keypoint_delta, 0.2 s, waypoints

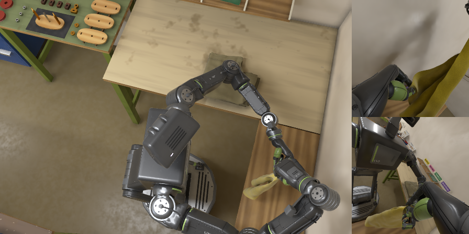R 280 1163 222, -8 99 12, -54 -14 83, 0, tips 13 39 123, 18 48 124, 6 45 62, -10 43 56, -22 42 51. L 335 1376 278, -38 29 -88, -89 14 43, 0, tips 14 -41 125, 18 -52 126, 6 -45 63, -10 -43 56, -22 -42 51. Base. Camera 1642, -6 93 36, 100 7 0

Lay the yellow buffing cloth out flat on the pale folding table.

R498506497501500500501500500t503508498i501491496 L511468524504521505513519502t502486495i502514495m500500501r500500500l500500500
